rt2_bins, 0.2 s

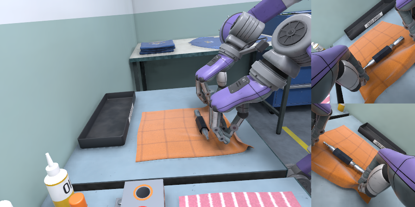R 432 -49 837, -1 5 -100, 99 14 0, 0, tips 12 36 123, 17 47 124, 4 47 124, -13 47 122. L 433 109 835, -1 -5 -100, -99 14 0, 0, tips 12 -44 121, 20 -46 124, 4 -47 124, -12 -51 122. Base. Camera 564 499 1096, 5 -91 -41, -100 -2 -9

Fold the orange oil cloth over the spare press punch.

0 128 128 128 128 128 128 255 128 128 128 128 128 128 128 128 128 128 128 128 127 128 128 128 128 128 255 128 128 128 128 128 128 128 128 128 128 128 128 128 128 128
